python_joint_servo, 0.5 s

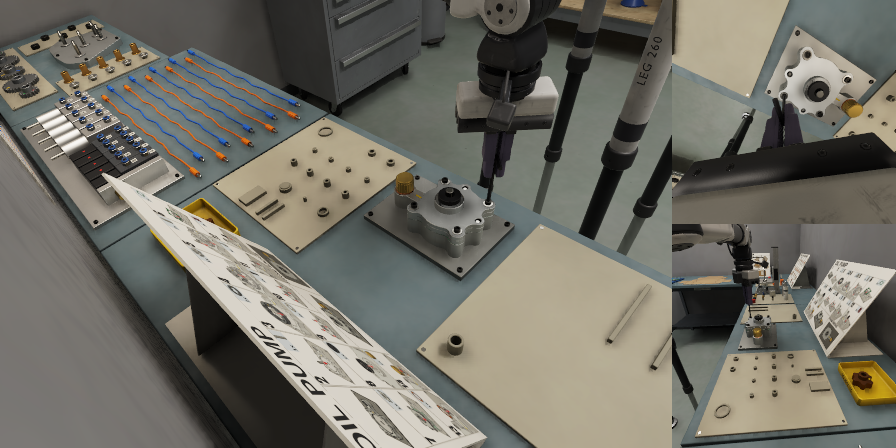R joints 34 101 -84 133 -78 86 47, 527 193 123, 0 1 -100, 80 -60 -1, 4. Torso joints 591. Base. Camera 923 521 527, -28 -65 -71, -85 51 -13
arm.servo_j([0.602, 1.760, -1.458, 2.329, -1.363, 1.508, 0.812])
arm.gripper.move(0.004)
torso.move(0.591)
base.move(0.000, 0.000, 0.000)

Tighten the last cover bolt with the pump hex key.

arm.servo_j([0.603, 1.765, -1.474, 2.325, -1.359, 1.493, 0.933])
arm.gripper.move(0.000)
